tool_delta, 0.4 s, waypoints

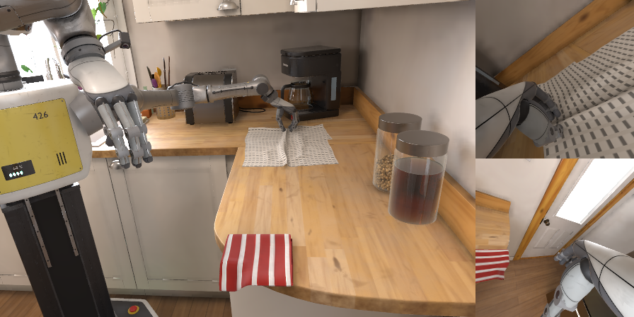R -198 185 530, 0 100 0, 62 0 -78, 104, tips 9 -10 133, 25 112 135, 7 113 135, -11 113 131. L 188 477 1461, 0 100 0, -100 0 -2, 15, tips 16 -36 133, 24 -67 134, 6 -69 134, -11 -67 131. Camera 492, -3 38 92, 100 7 0

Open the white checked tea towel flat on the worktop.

R501500500 L438495502500499500504t499503501i500499501m500500501r500502500
